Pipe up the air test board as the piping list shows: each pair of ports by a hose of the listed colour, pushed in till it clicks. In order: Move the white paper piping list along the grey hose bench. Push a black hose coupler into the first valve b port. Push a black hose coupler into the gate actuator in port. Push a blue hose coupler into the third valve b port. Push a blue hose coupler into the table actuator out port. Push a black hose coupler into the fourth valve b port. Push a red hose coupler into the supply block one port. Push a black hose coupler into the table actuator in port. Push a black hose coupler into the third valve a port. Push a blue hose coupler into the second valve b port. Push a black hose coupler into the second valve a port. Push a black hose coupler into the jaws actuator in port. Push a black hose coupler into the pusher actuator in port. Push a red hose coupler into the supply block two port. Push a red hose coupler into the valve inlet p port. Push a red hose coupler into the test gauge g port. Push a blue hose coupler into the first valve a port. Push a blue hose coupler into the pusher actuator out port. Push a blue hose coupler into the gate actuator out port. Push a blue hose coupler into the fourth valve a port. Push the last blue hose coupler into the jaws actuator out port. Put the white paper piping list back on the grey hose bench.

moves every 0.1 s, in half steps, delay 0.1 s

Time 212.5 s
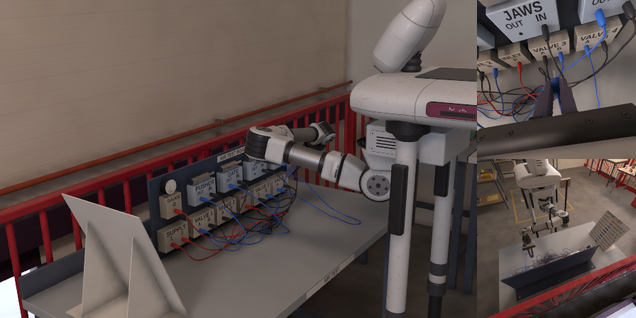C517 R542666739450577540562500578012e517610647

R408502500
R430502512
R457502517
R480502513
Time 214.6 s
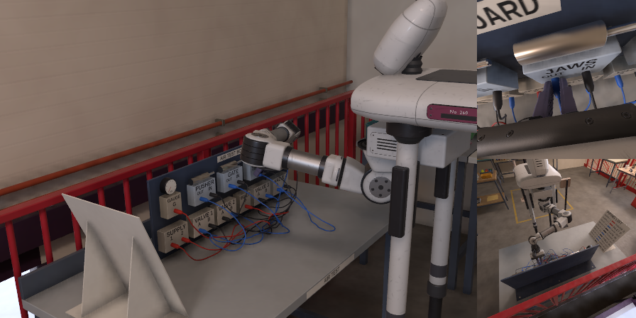C517 R516667746451578538562500579012e513612639

R497498500
R497498500
R497498500
hold
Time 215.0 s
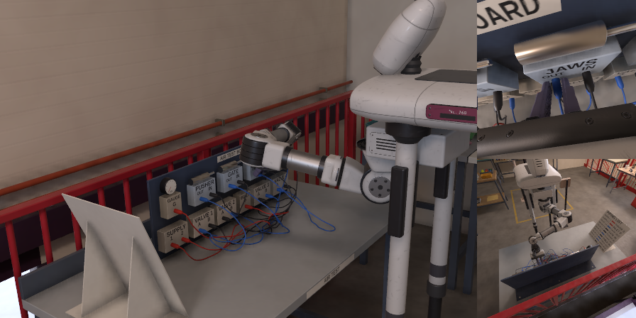C517 R515667746450577539562500579025e513612639

hold
hold
hold
R504478486
R509456470
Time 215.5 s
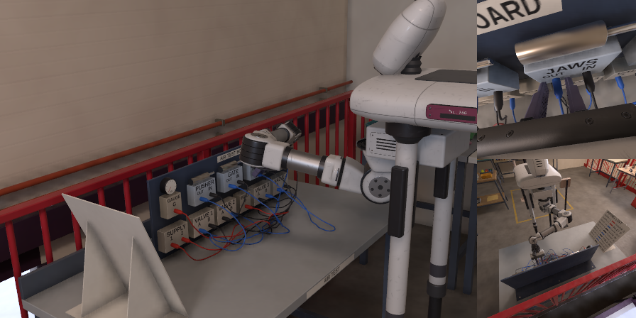C517 R515666746450577540562500579028e513612639

R498448443
R479450419
R464458406
R457468404
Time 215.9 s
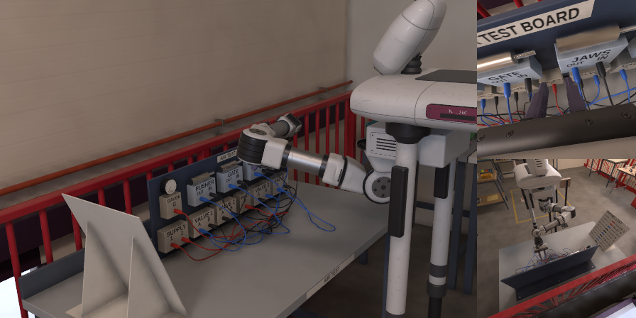C517 R513655732449576540562500578028e511606627

R451474403
R447478402e506488385
R443480403
R439480405
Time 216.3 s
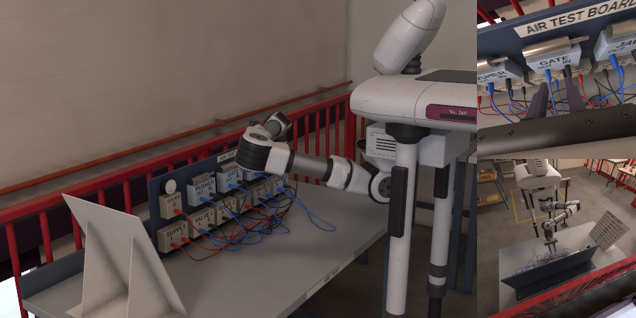C517 R502650711449576540562500578028e511603603

R435484406
R434488407
R436488408
R441488407
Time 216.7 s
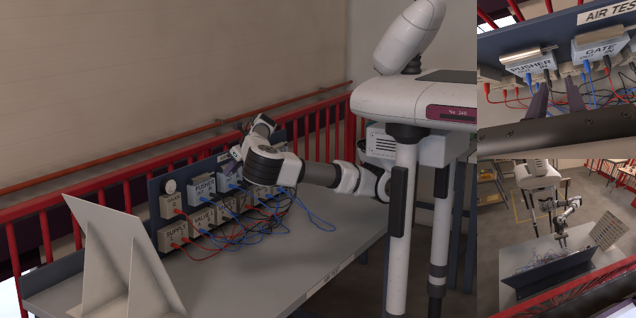C517 R489646690450577540562500578028e515605579

R439488405
R437488402
R438486403
R445484408
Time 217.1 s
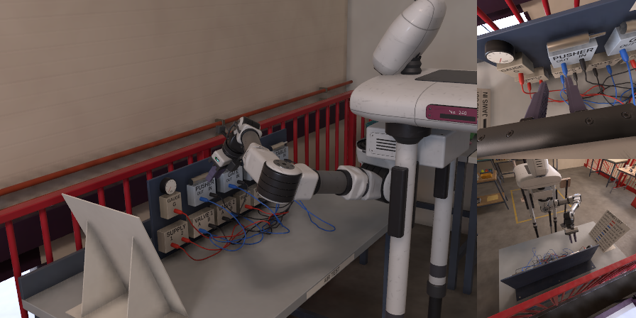C517 R475644669450577540562500578028e524610560

R456486425
R465488443
R481494469
R493498491500498500500
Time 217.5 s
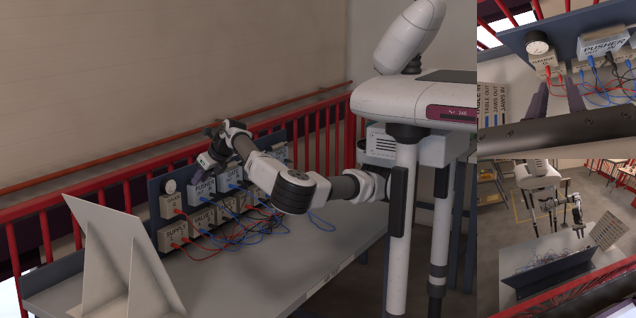C517 R466641654450577540562500578028e531613550

hold
hold
hold
B500504500
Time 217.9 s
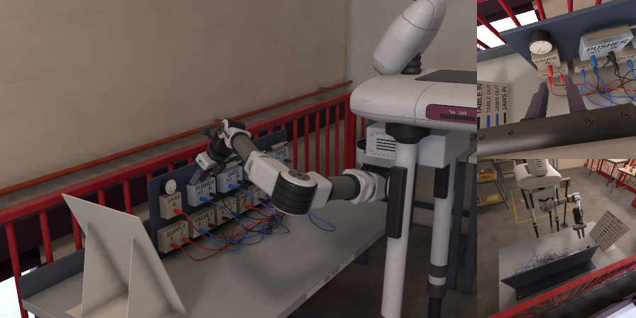C517 R466641654449577540561500579028e531613549

B500511500
B500520500
B500527500
B500532500
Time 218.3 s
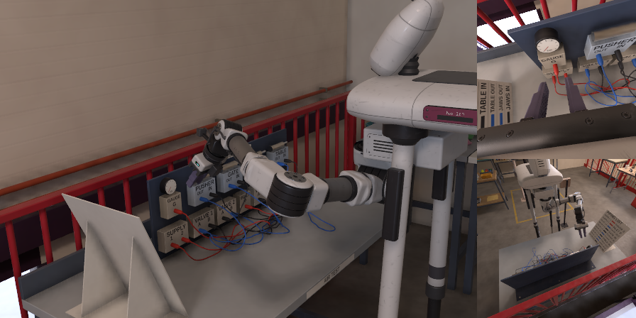C517 R463640649449577539561500579028e529613546

B500535500
B501538499
B501538499
B500536500
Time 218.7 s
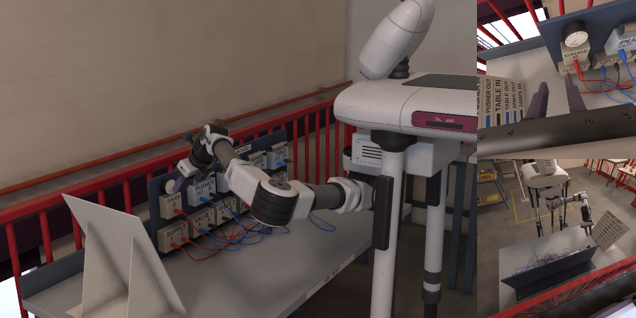C517 R453640637449577540562500579028e519613534

B500533500
B500528500
B500521500
B500513500
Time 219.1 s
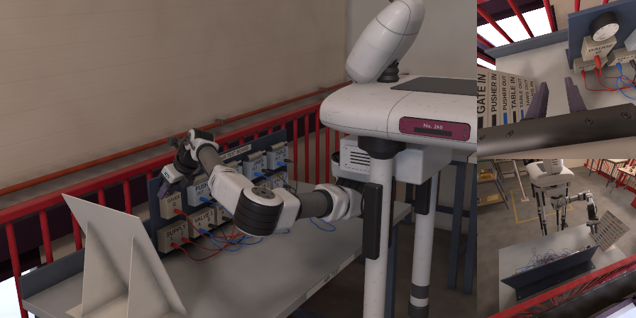C517 R444641627449577540562500579028e510613523

B500506500
hold
hold
hold
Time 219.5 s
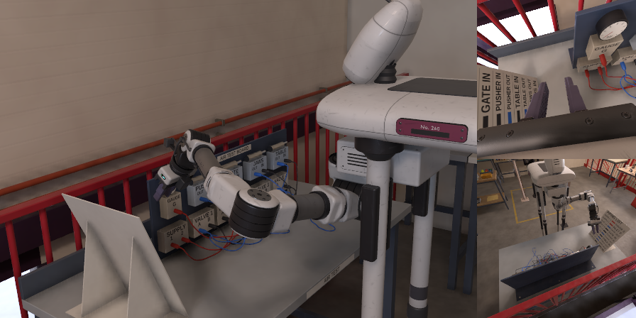C517 R443641625449577540562500579028e508613520

hold
hold
R497478497502500499517
R492454491
R479438468503500495500
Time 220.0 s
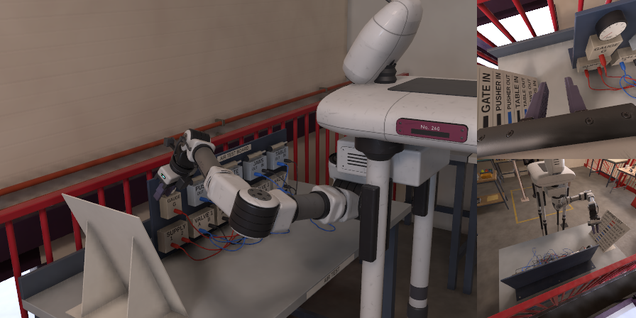C517 R442639625450577540562499579028e508612520

R466432448507500489500
R456436435508500488500
R452444431510502487500
R450452425510502487500
